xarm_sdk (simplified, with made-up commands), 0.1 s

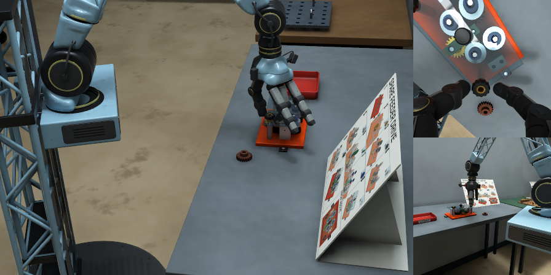R 590 -109 94, 0 -1 -100, 49 -87 1, 36, tips 0 -31 176, 30 125 157, 0 28 178, -30 124 158. Camera 207 -1664 949, 11 86 -50, 99 -15 -5
arm.set_servo_cartesian([589.9, -108.8, 94.2, 179.7, 0.1, 29.1])
arm.set_gripper_position(199)
arm.move_thumb(0.0, -31.0, 175.8)
arm.move_index(30.3, 125.1, 156.6)
arm.move_middle(0.0, 27.9, 177.6)
arm.move_ring(-30.3, 124.0, 157.7)

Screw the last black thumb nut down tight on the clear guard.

arm.set_servo_cartesian([590.2, -108.4, 94.1, 179.9, 0.3, 52.7])
arm.set_gripper_position(197)
arm.move_thumb(0.0, -31.2, 175.7)
arm.move_index(30.3, 124.6, 157.3)
arm.move_middle(0.0, 27.2, 177.5)
arm.move_ring(-30.3, 124.8, 157.0)
